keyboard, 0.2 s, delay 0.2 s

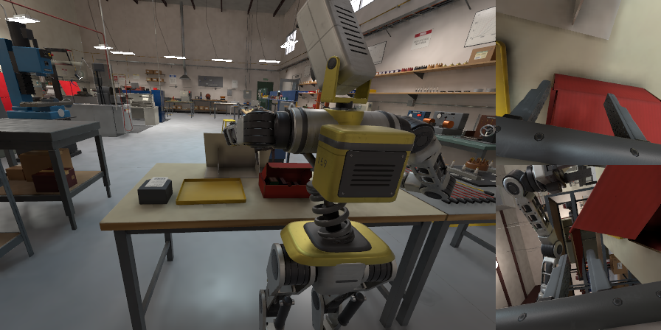R 329 312 938, -100 -1 8, -1 100 7, 24. L 115 352 1105, 14 99 1, 98 -14 10, 77. Base. Camera 485, 1 32 95, 100 -5 0

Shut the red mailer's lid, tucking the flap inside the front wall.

R> d19 s2
